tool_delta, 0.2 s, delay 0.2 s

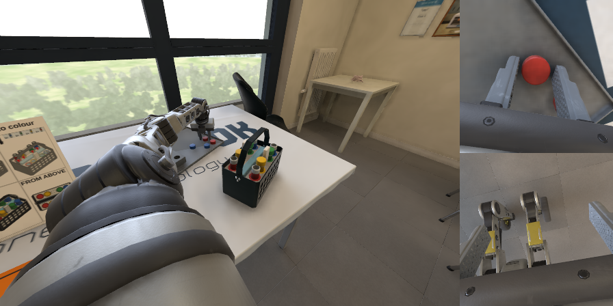R 369 145 -91, 0 100 0, 53 0 -85, 110. L -134 421 724, 0 95 31, 100 0 1, 38. Base. Head 58 36. Camera 1192, 0 59 81, 100 0 0

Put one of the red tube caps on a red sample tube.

L502500494500500500462 E500500
